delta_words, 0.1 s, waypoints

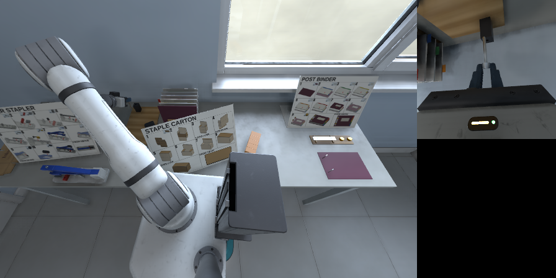R -468 641 672, 17 62 77, -97 0 22, 14. Base. Head -85 58. Camera 793, 0 85 53, 100 0 0

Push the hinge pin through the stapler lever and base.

R left 8 down 3 near 39 tipnear 10 ccw 2 tipleft 2 close 14 B500500500 E504501
